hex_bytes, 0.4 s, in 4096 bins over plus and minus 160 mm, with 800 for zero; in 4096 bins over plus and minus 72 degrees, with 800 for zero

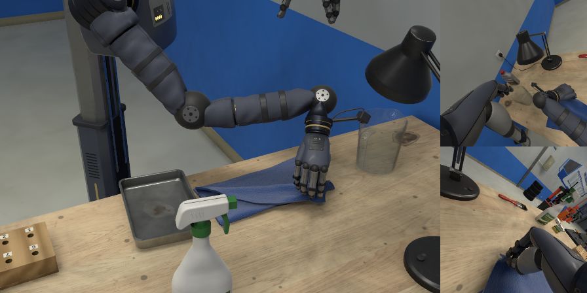R 227 694 961, -3 99 -13, -23 -13 -96, 0, tips 14 36 125, 23 48 125, 4 50 126, -12 47 122, -28 49 110. L 199 329 1150, 0 100 0, -95 0 32, 96, tips 15 12 123, 21 -106 124, 4 -106 125, -13 -107 122, -28 -104 102. Camera 1640, 0 51 86, 100 0 0

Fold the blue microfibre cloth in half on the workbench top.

8037F17DD8008007FFFFF8008008008008008008008008008008008008008008007FE8008008008007FF000800800800800800800800800800800800800800800800
